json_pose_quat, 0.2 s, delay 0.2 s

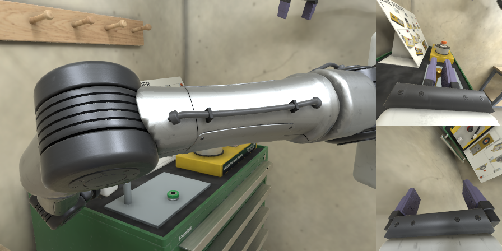R 553 -99 484, 34 -1 -94, 0 100 -1, 94. L 363 531 126, 58 -79 19, -80 -60 -1, 15. Base. Camera -273 628 351, 90 -36 -23, -38 -93 -1
{"right": {"position": [0.553, -0.099, 0.484], "rotation": [0.173, -0.002, 0.985, -0.003], "gripper": 0.094}, "left": {"position": [0.363, 0.531, 0.126], "rotation": [0.345, 0.568, -0.288, 0.690], "gripper": 0.015}, "base": [0.000, 0.000, 0.000]}

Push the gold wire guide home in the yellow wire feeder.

{"right": {"position": [0.554, -0.099, 0.484]}, "left": {"position": [0.387, 0.493, 0.160], "rotation": [0.328, 0.596, -0.302, 0.668], "gripper": 0.000}}
